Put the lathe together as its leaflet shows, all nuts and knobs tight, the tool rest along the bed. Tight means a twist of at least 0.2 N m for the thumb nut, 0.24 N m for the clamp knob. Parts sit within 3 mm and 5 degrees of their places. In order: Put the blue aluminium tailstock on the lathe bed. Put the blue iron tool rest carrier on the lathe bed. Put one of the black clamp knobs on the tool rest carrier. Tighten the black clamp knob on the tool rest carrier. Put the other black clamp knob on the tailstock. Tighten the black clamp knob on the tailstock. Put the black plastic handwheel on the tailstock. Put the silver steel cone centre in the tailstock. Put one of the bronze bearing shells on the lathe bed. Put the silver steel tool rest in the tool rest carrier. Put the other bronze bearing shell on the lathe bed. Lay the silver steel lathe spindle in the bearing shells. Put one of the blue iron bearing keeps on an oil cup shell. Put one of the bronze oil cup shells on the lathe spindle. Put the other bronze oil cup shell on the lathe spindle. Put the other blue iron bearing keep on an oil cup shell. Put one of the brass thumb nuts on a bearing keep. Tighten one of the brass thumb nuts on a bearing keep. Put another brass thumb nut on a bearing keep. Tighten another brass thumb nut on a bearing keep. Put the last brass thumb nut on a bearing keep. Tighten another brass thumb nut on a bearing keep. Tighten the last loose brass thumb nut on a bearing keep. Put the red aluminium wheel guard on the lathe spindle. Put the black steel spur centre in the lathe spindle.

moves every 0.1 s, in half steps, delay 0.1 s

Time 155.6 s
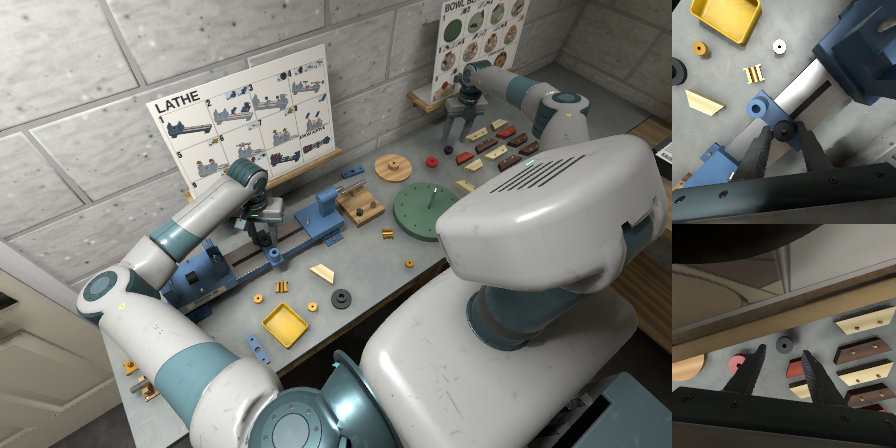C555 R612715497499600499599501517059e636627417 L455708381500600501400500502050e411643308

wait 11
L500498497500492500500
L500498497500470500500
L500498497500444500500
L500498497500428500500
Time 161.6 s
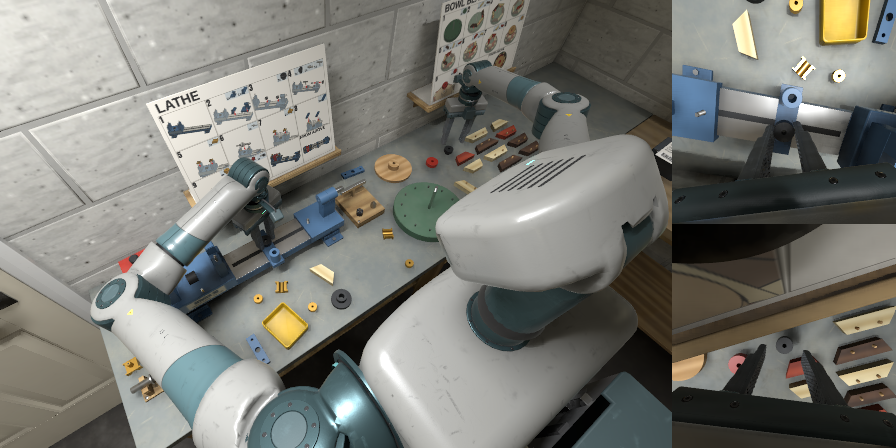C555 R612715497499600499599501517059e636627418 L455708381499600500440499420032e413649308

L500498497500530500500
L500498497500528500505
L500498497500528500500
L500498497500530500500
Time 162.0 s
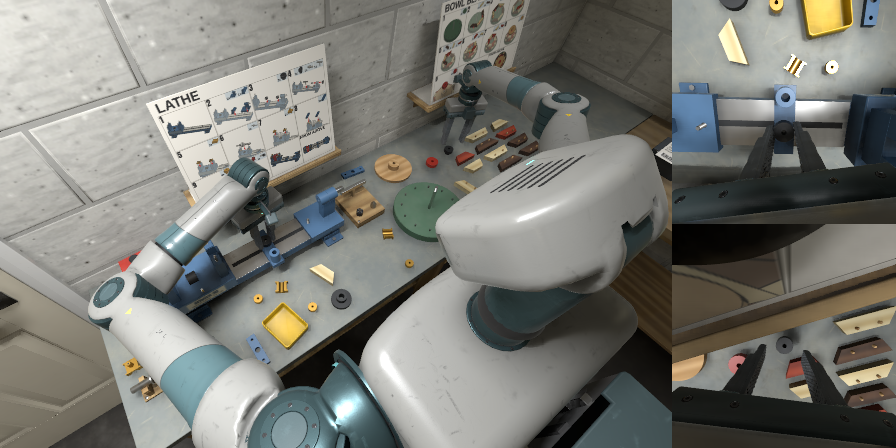C555 R612715497499600499599501517059e636627418 L455708381499600500428499431031e412648308

L500498497500530500500
L500498497500492500500
hold
hold
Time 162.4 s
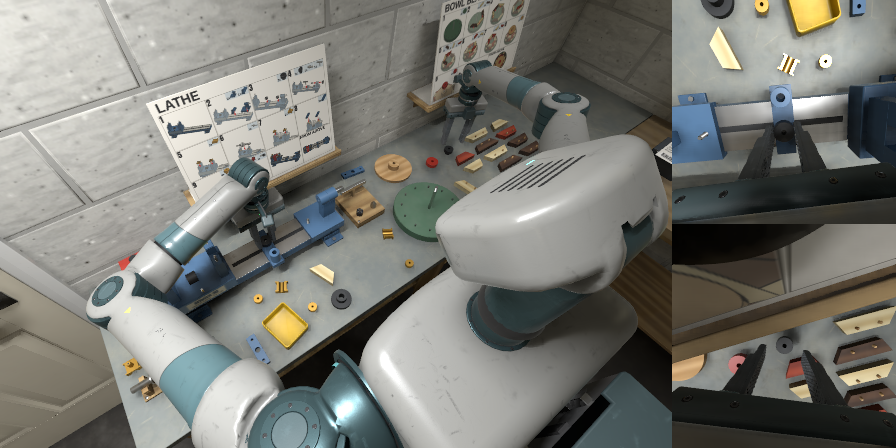C555 R612715497499600499599501517059e636627418 L455708381499600500423499436032e412647308

hold
hold
L500498497500500500519
hold
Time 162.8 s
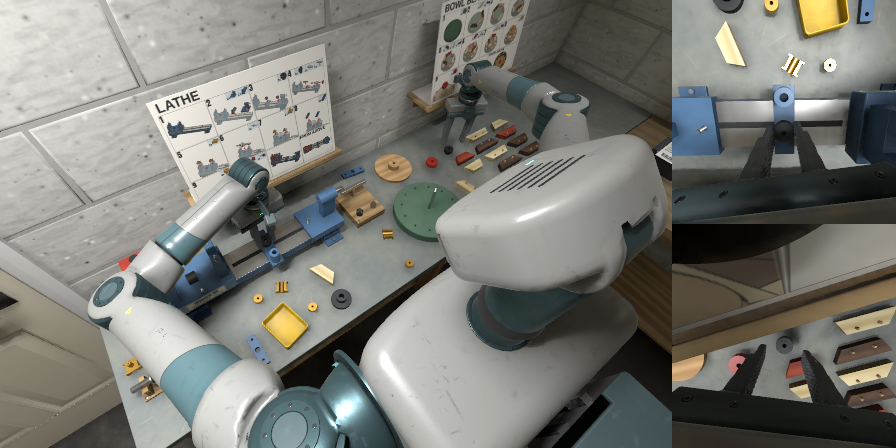C555 R612715497499600499599501517059e636627417 L455708381499600500426499432033e412648308

hold
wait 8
L500498497500492500500
L500498497501484498503
L500498497501472498500
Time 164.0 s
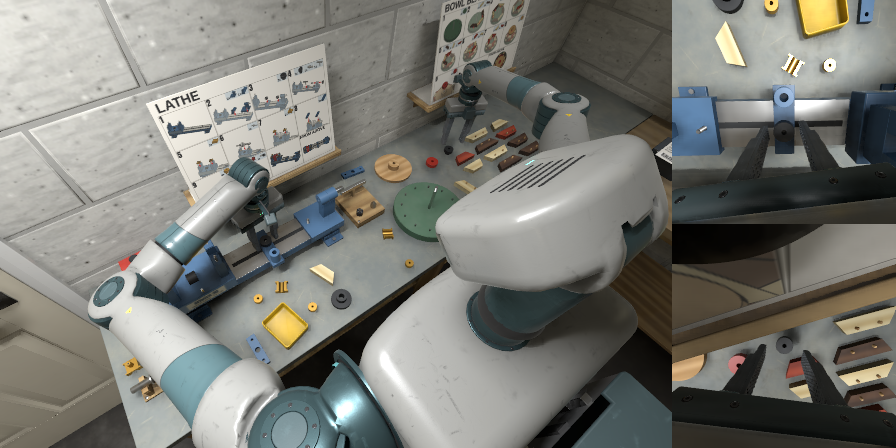C555 R612715497499600499599501517059e636627417 L455708381499600500427499432050e412648308

L498498496501462498497
L498500496500456500500
L498500496500454500500
L501500496500452500500
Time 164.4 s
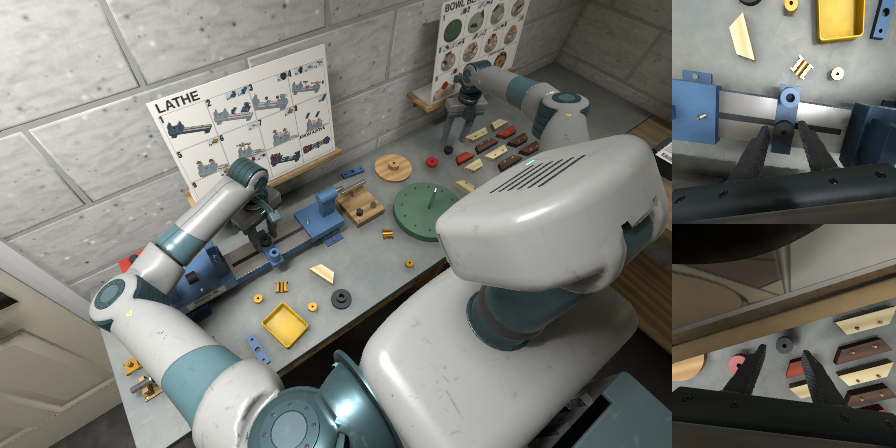C555 R612715497499600499599501517059e636627417 L455708381499600500441500419048e413649308

L501498496501452498500
L501498496501452498500
L500496497501454498503
L500498497500454500500
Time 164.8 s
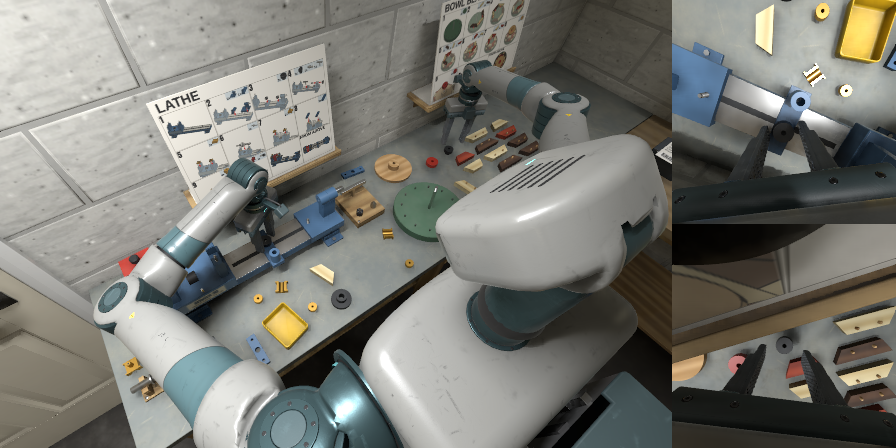C555 R612715497499600499599501517059e636627418 L455708381500600500465500406048e413651307

L501498498500456500494
L500500497500464500500
L500498497500474500500
hold
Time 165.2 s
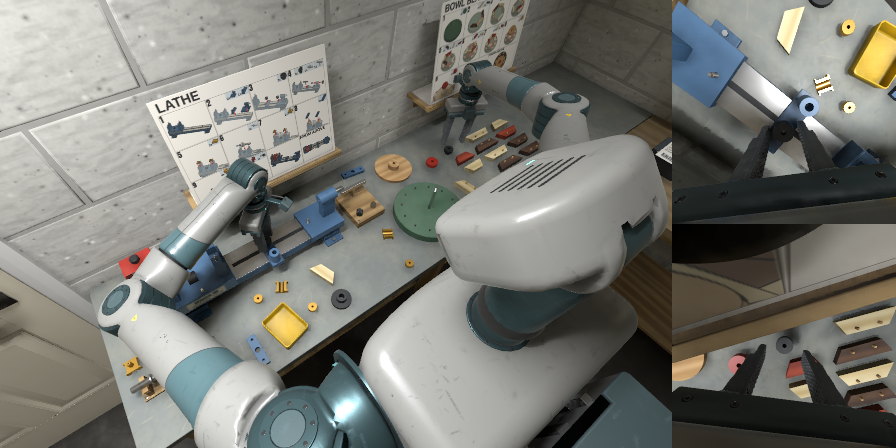C555 R612715497499600499599501517059e636627418 L455708381500600500489500401045e414653307

hold
hold
hold
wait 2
L500498497501500498460
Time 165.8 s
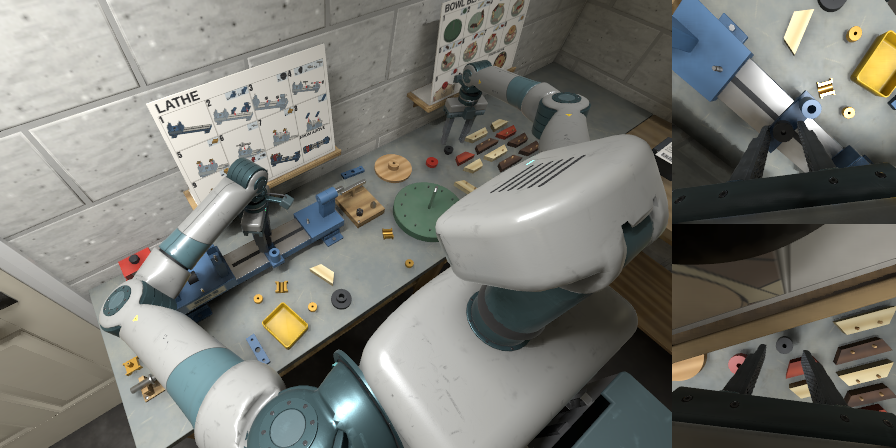C555 R612715497499600499599501517059e636627418 L455708381500600500495500400045e414654307

L500498497501500498460
L500498497500500500462
L500498497500500500500
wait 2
L500498497500502500500
L500498497500506500500
L500498497500508500500
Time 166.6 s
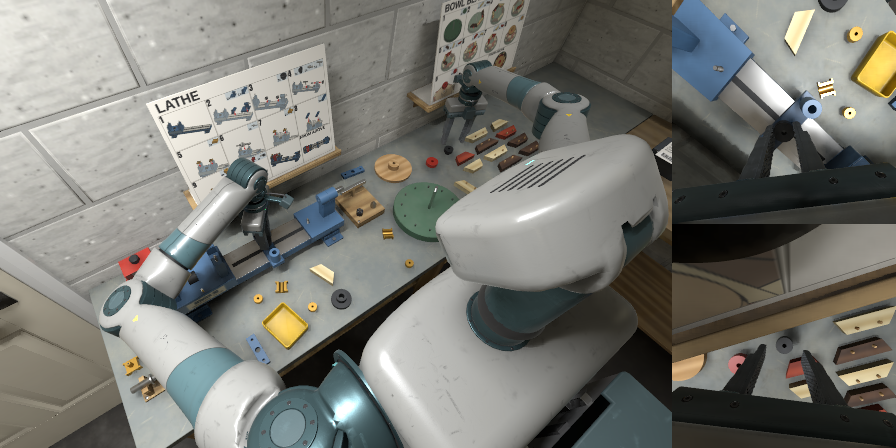C555 R612715497499600499599501517059e636627417 L455708381500600500496500400031e414654307

L500498497500512500500
L500498497500498500500
hold
hold
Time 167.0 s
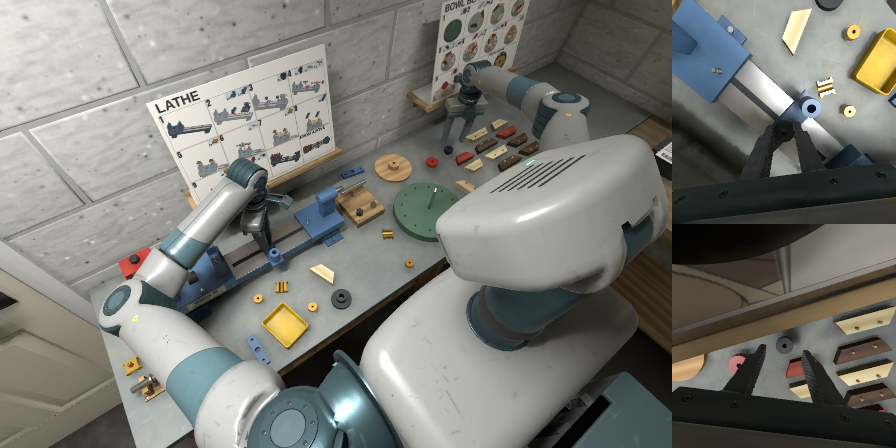C555 R612715497499600499599501517059e636627418 L455708381500600500493500400031e414653307

hold
hold
L500498497500500500517
hold
hold
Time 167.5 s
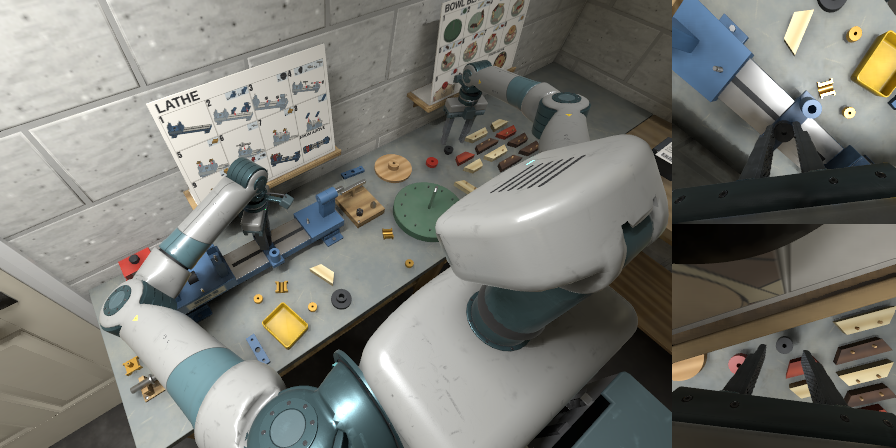C555 R612715497499600499599501517059e636627418 L456708381500600500495500400035e414654307

hold
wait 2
L500480497e493478505
L500458494500498500503e485456508
L505434491502496501500e480436511
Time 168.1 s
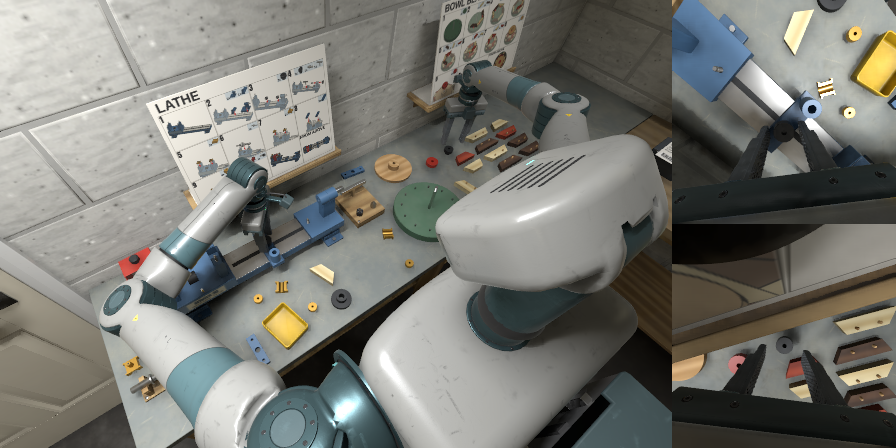C555 R612715497499600499599501517059e636627418 L456708381500600500495500400047e414653307

L510424485501490498500e477424512
L516434482501478498500
L515454479498464499504
L518474479498456499500e493470505
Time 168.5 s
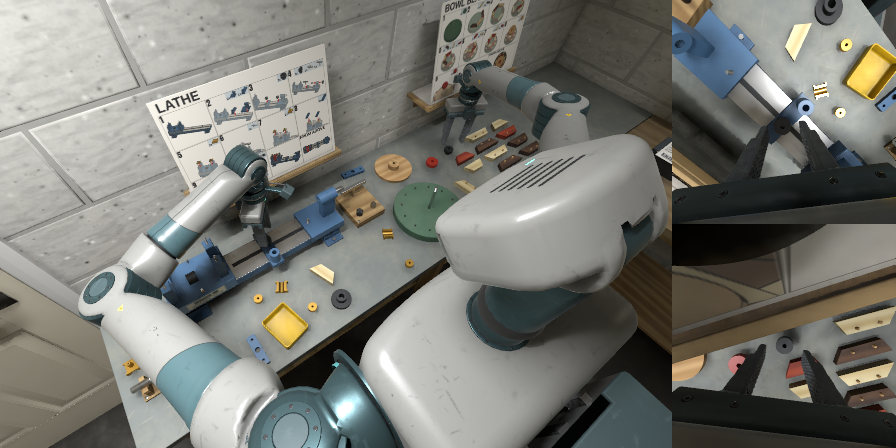C555 R612715497499600499599501517059e636627417 L457697380500600501500501400050e410642309

L520484477500450500500e493470505
L519488474500450500500
L522490471500450500504
L523490470498450499500
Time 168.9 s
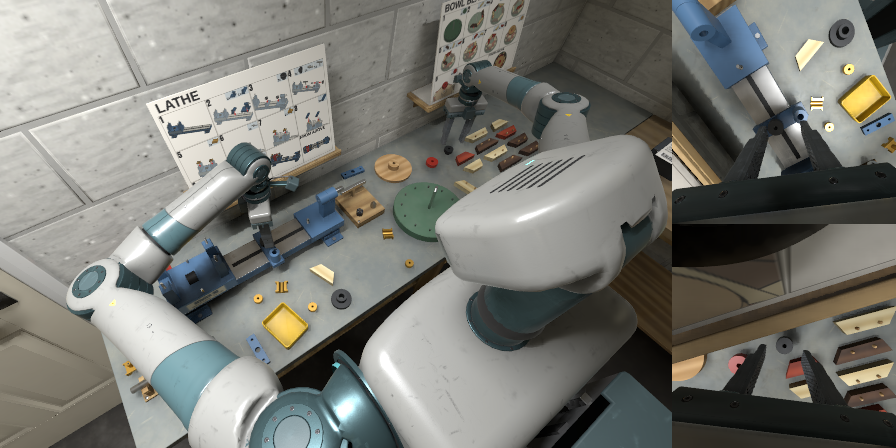C555 R612715497499600499599501517059e636627418 L460693377499600501527501404054e409638309

L525492471498450499500e500498500
L525494471498450499500
L525494474500450500504
L525494471500450500500e500494503
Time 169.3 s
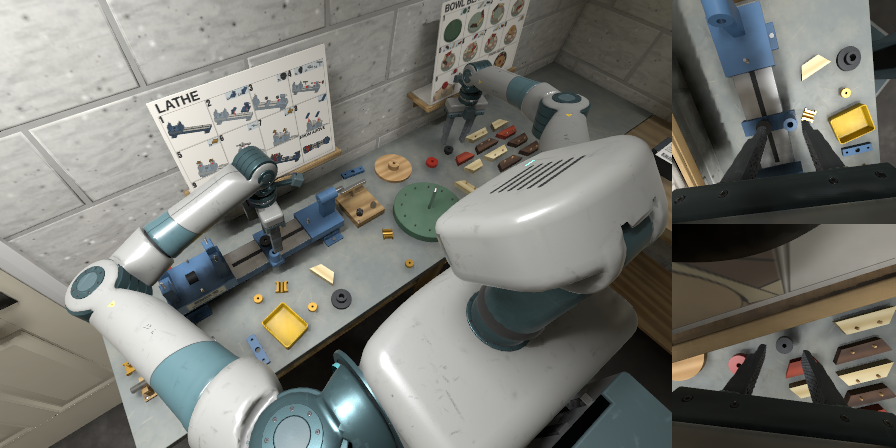C555 R612715497499600499599501517059e636627418 L464692372500600500553501415058e409638308

L525492471500450500503e495476503
L526490470501450498500
L526492470498450499500
L528494471500450497500
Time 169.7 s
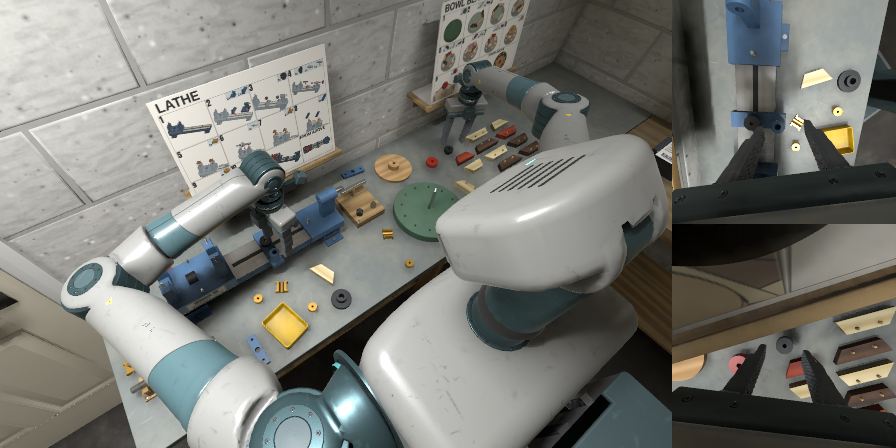C555 R612715497499600499599501517059e636627418 L468691368499600501575501434065e408635308

L526496472498450499504
L524498475500450500500e506506505
L522500477498450499500e503494508
L522504477494450498500
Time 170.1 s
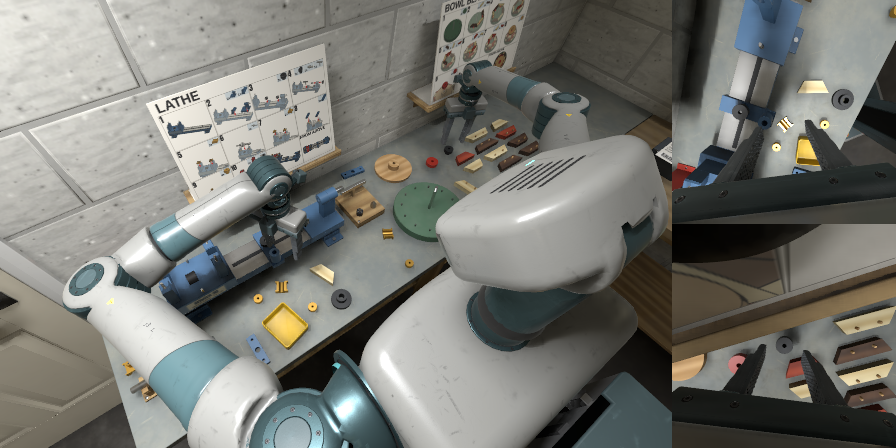C555 R612715497499600499599501517059e636627418 L472691364500600500591500458069e409636309

L522508477490452494500
L524508478484454491500
L523510480482458490505
L515506486487470491500
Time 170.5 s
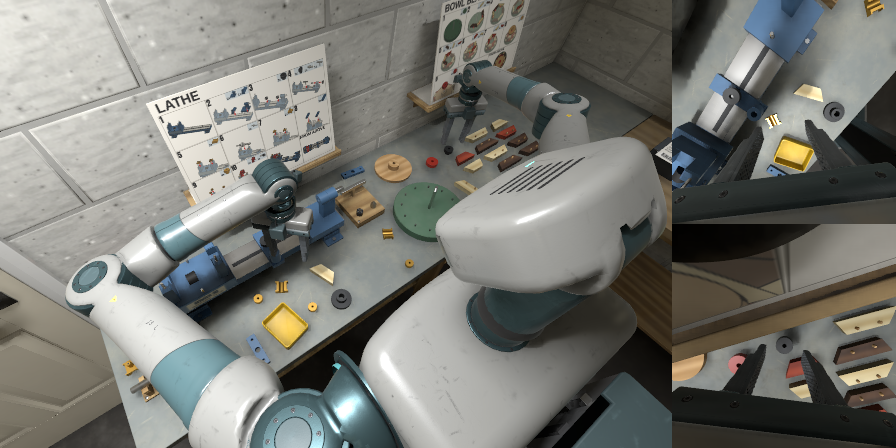C555 R612715497499600499599501517059e636627417 L476692361503600496599497485069e410637310

L508504491492484493497
L502500494497494497500
hold
hold
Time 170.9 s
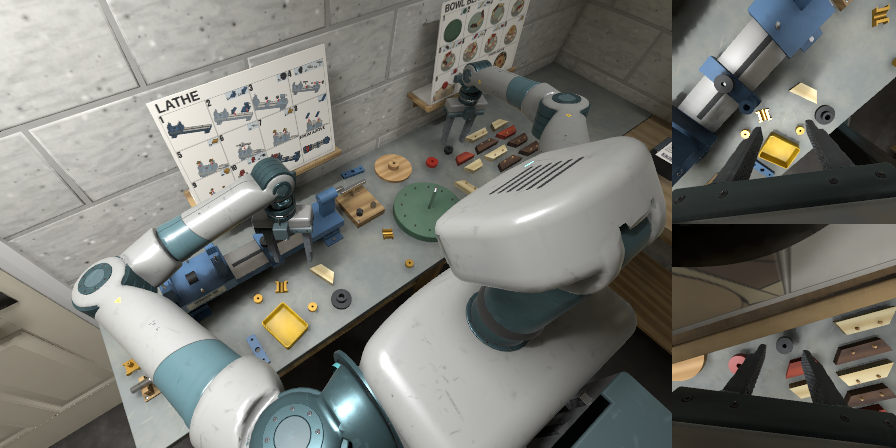C555 R612715497499600499599501517059e636627417 L478693359508599490600492498072e410639310

hold
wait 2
L507504492495486496500
L510510488488472492504
L517514483482460490500
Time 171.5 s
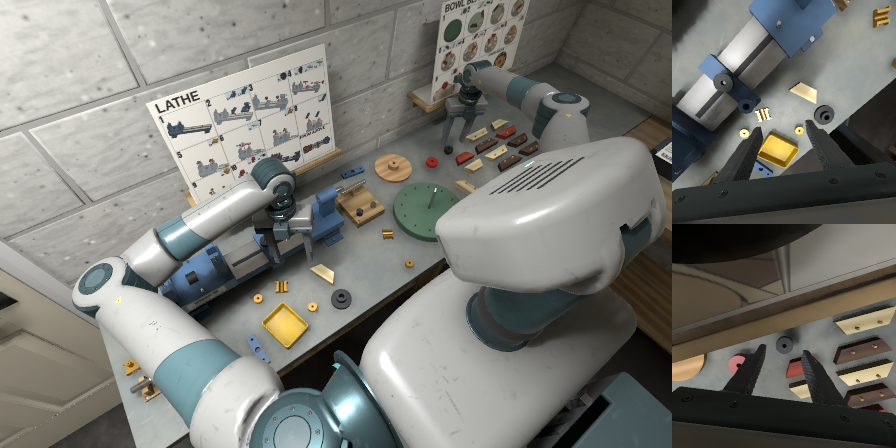C555 R612715497499600499599501517059e636627417 L479693359509599489600492502072e410639310

L517516483481456489500
L520516483481456489500
L521518484479454487500
L521518484479454487500
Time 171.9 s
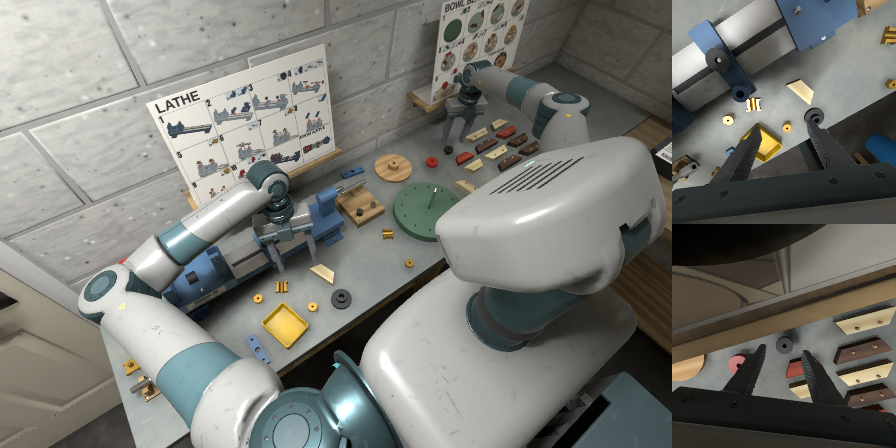C555 R612715497499600499599501517059e636627418 L482696357518597482595487527076e411643309

L520518486479454487500
L522516487481456489500e500524482
L522516490481456489500
L523516488481456489500
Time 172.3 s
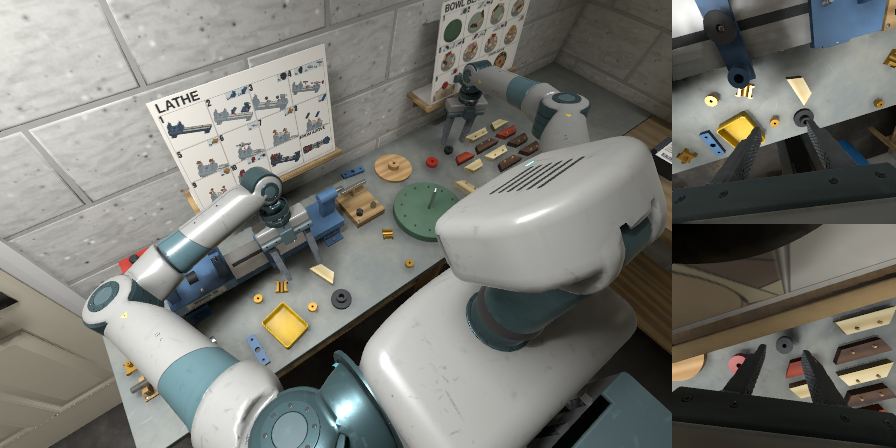C555 R612715497499600499599501517059e636627417 L485699355530592477584486552076e411648306

L523518488482456487505
L522518487482456487500
L520516489481456489500
L520516489481454489500
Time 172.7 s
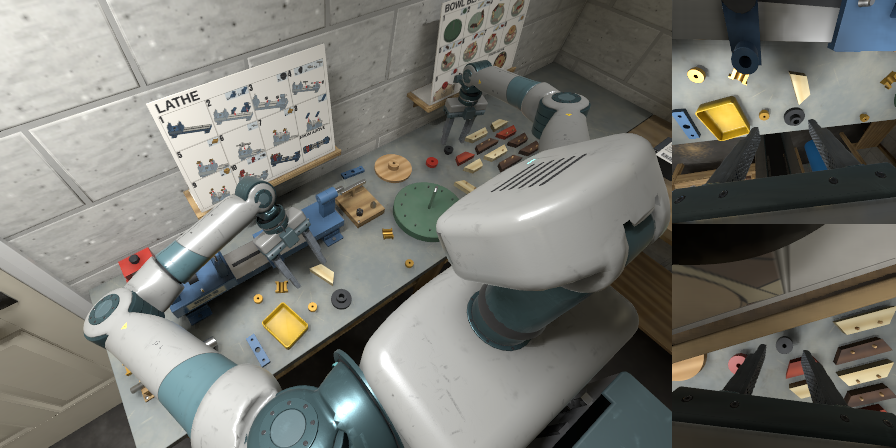C555 R612715497499600499599501517059e636627418 L489702354542587476567488573081e411652302

L522514490481454489500
L523516488480454486500
L522516490482456487500
L525522490481458489503
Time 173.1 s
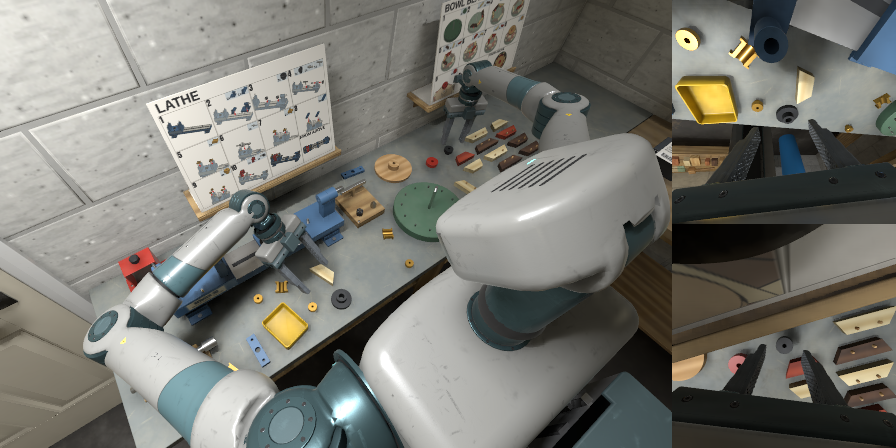C555 R612715497499600499599501517059e636627418 L493705352554582479545493589081e410657296

L528528489484464491500
L536540486488474492496
L543550484
L541548485
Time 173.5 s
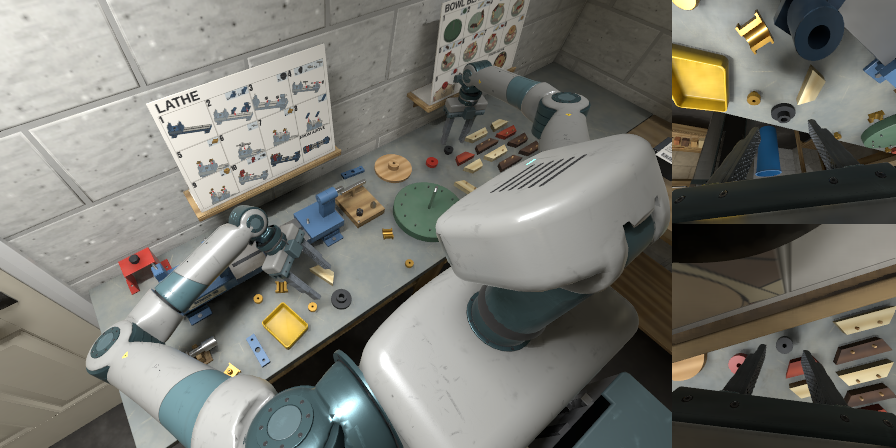C555 R612715497499600499599501517059e636627418 L498710351562577483527500596080e410663291

L533540489
L519524493
hold
hold
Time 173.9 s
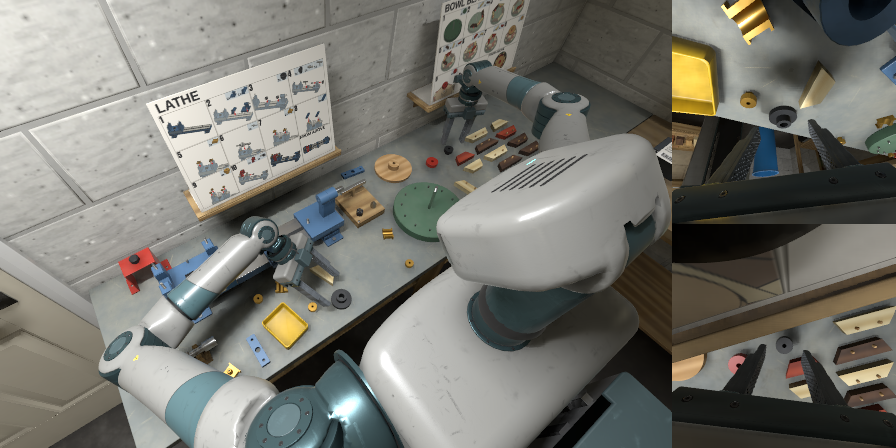C555 R612715497499600499599501517059e636627418 L503717349562576483526500597080e413668290

hold
hold
R500498497500502500503
R500504497
R500508497500504500490
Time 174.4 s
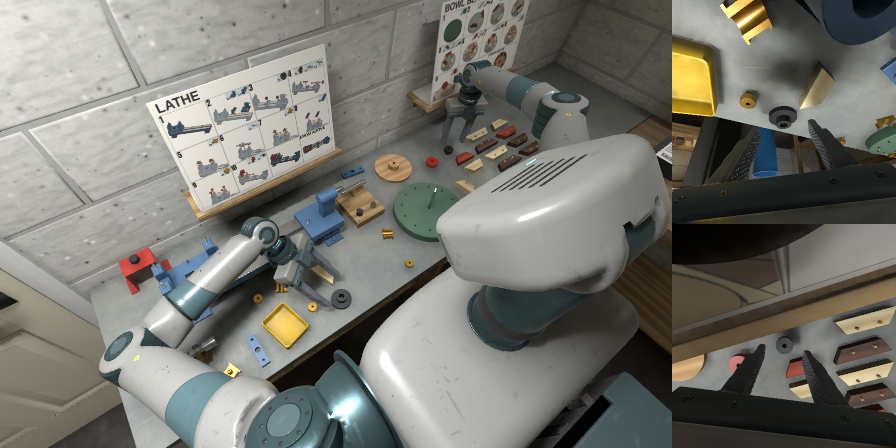C555 R612715497499600499599501516062e636627418 L503717349562576484526500597080e413668290

R498512499501506498500
R498512499501508498500
R498512499501508498500
R500512497
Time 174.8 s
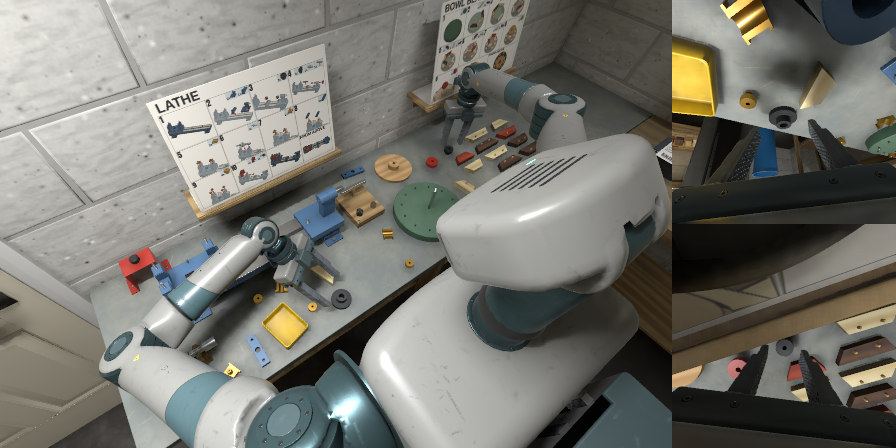C555 R612718497500600500599500513052e635628418 L503717349562577484526500597080e413668290

R500512497500506500497
R500512497
R498512499
R498512499503502500500
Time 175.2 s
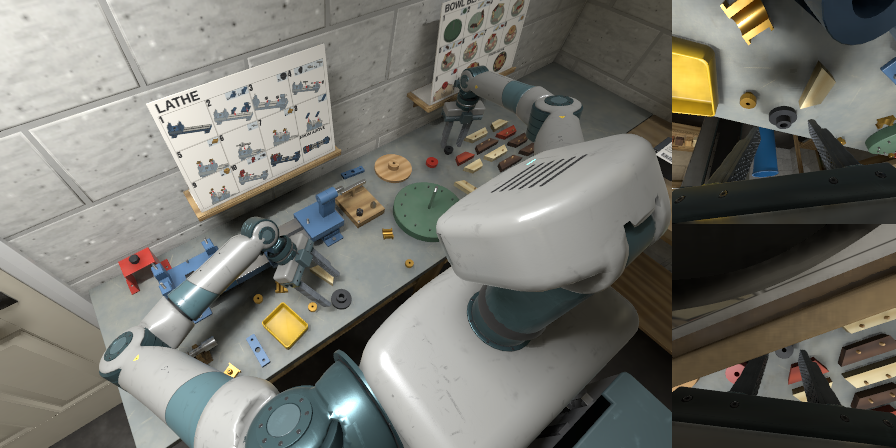C555 R612720497500600499599500510049e633629418 L503717349562577484526500597080e413668290

R498510499503502500500
R500510497
R501510496500502500503
R500512497
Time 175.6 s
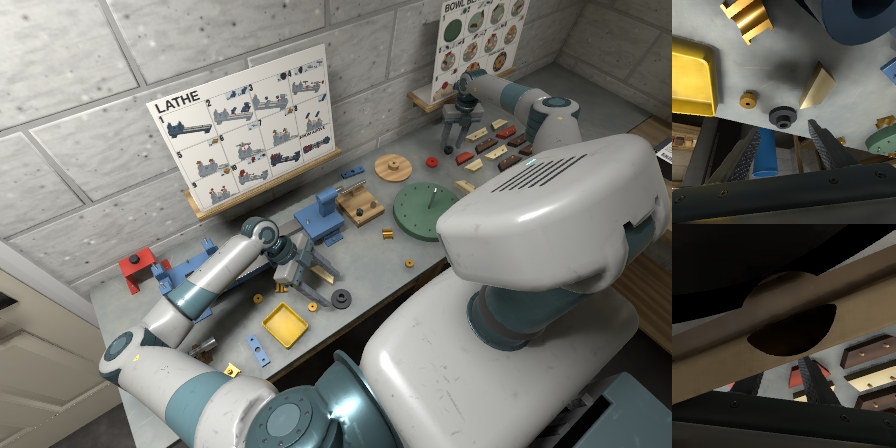C555 R612723498500600500600500509049e633630418 L503717349562577484526500597080e413668290

R500512497500500500495
R500512497
R501510496
R500508497
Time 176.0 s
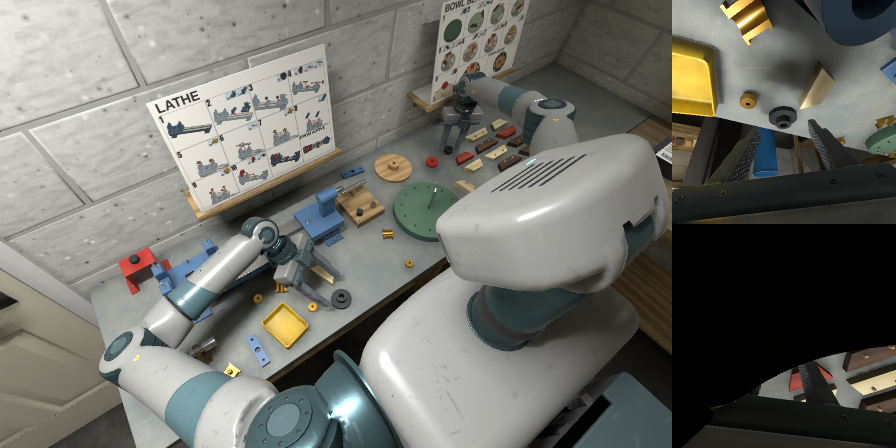C555 R612725498500600500600500509046e632632418 L503717349562577484526500597080e413668290

R500506497
hold
hold
hold
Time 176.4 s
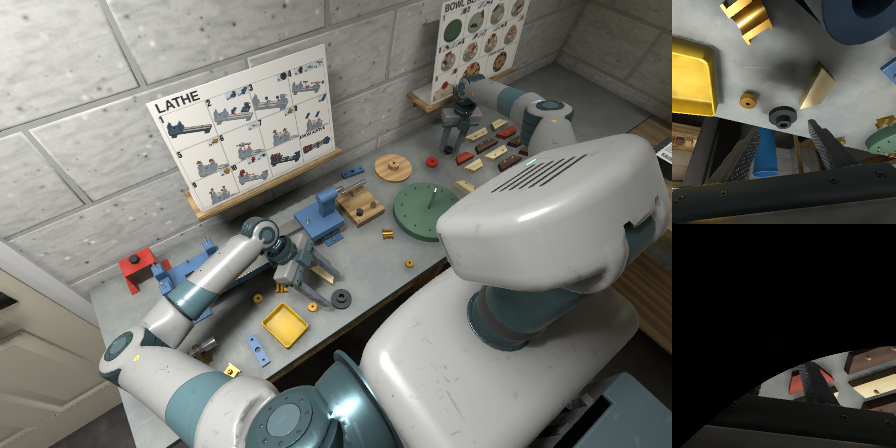C555 R612727498500600500600500509046e631633418 L503717349562577484526500597080e413668290

R500496494500500500460
R500496494500500500460
R500496497500500500465
R500496497
hold
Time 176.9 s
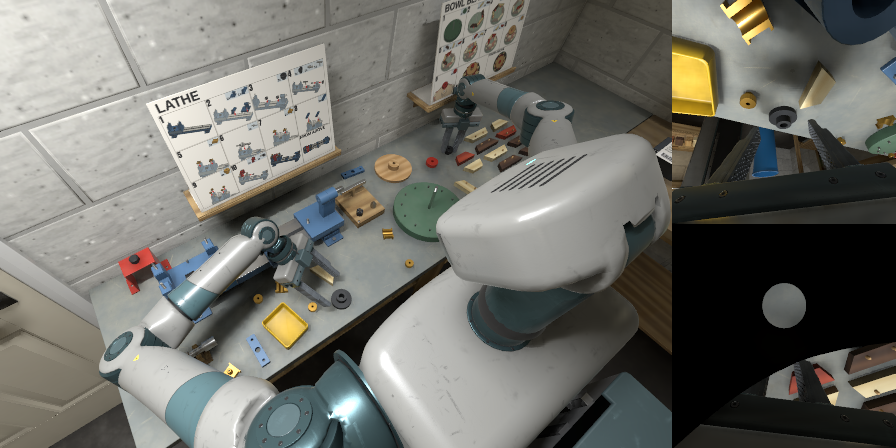C555 R612727498500600500600500509033e631633418 L503717349562577484526500597080e413668290

hold
hold
R501474493500504500500
R499450489500506500500
R497414482501512498500
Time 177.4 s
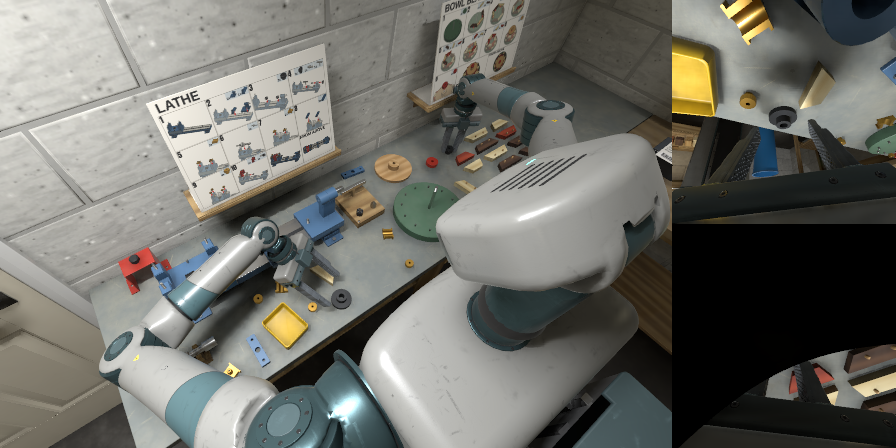C555 R612725498500600500600500508033e631633418 L503717349562576484526500597080e413668290

R492390475500516500500
R474384459500518500500
R456390444499520502500
R436406430499520502500
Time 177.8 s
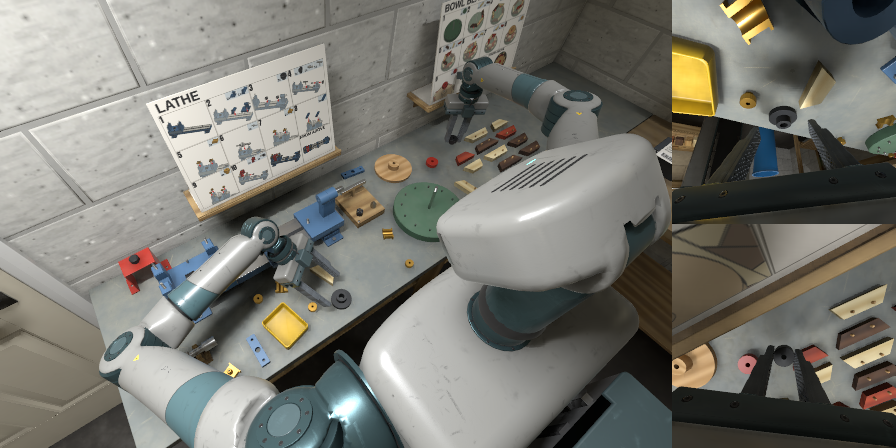C555 R610709494500600501600500499033e640624416 L503717349562576484526500597080e413668290

R425416422499520502500
R418424417499520502500
R415428414499520502500
R415430411497520500500
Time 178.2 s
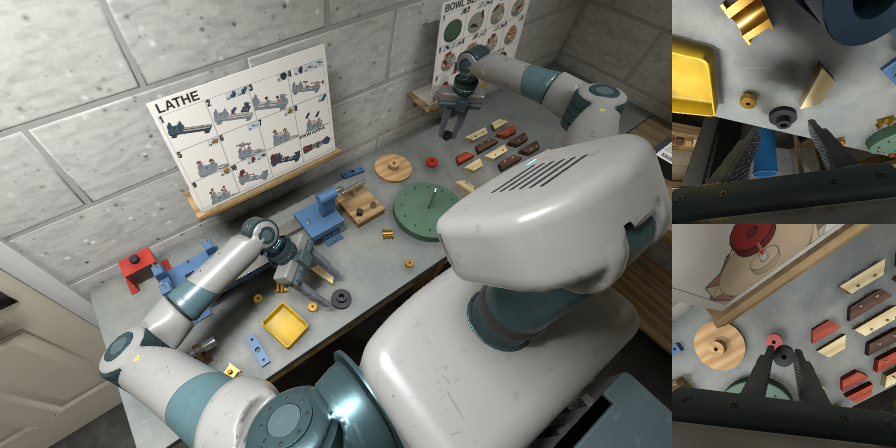C555 R598695482500600501599500488033e648618413 L503717349562576484526500597080e413668290

R414430413497520500500
R411436413497520500500e488478508
R404442412499520502500
R398458413499520502500
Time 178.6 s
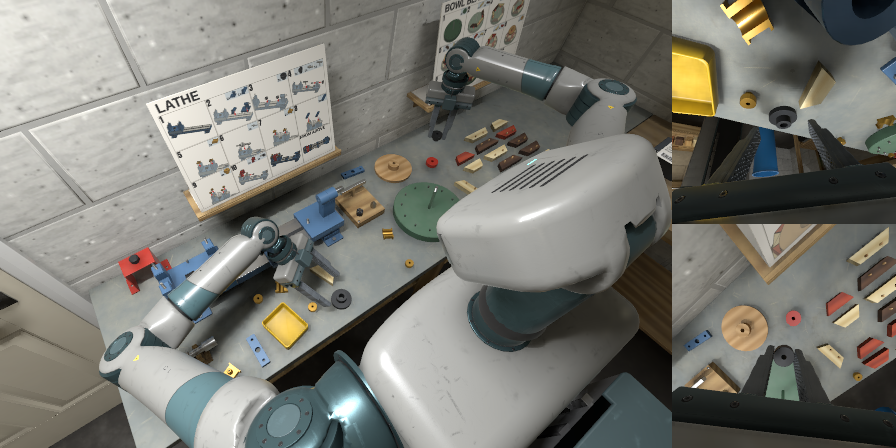C555 R584684468500600501597500476033e649615412 L503717349562576484526500597080e413668290

R393470416499520502500
R390482419497518500500
R388488422497518500500
R386490424499520502500e429496534
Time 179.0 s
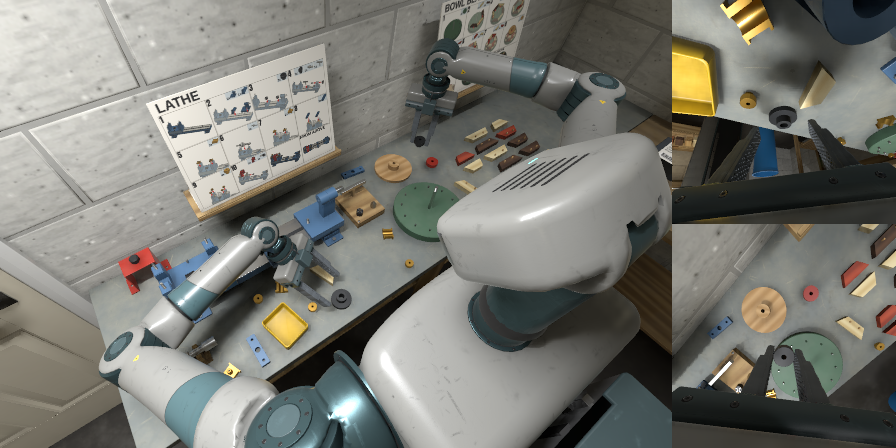C555 R567680455500600501594500466033e644613415 L503717349562576484526500597080e414668290

R386490424500520500500
R386490424500520500500
R385490422500520500500
R385490422499520502500
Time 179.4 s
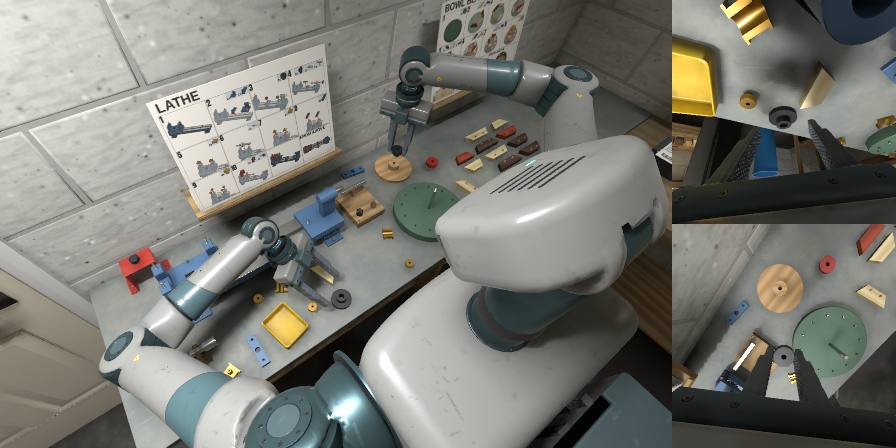C555 R548679443500600501589500455033e632613420 L503717349562577484526500597080e413669290

R386490421499520502500
R386492421499520502500e394494525
R386492421500520500500
R386490421500520500500
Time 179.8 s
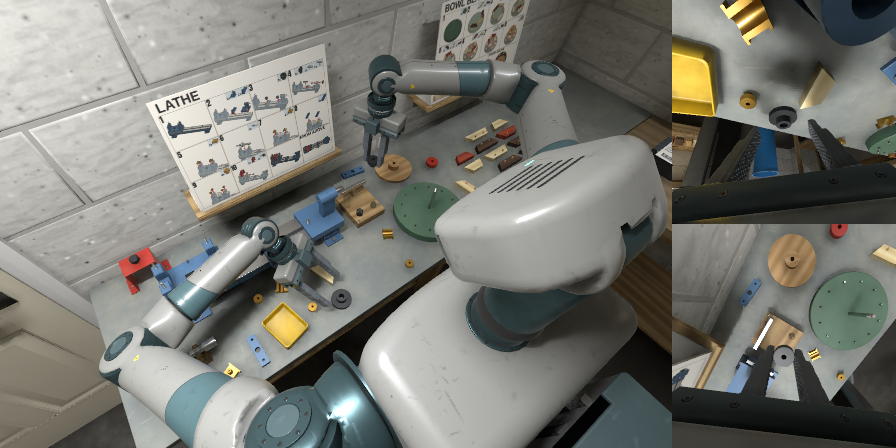C555 R529678430500600500583500445033e616613425 L503717349562577484526500597080e413669290

R386488421502518501500
R389494423500514503500
R389500426500510503500
R388506428499506502500
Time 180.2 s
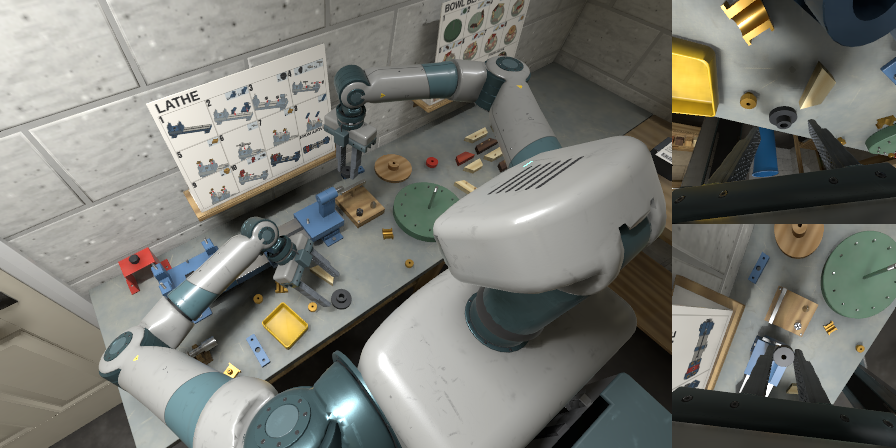C555 R510677418500600501578500437033e597612427 L503717349562576484526500597080e413669290

R387510429
R388520431500500500500
R399534434502494501500
R427564450502482501500e416534481
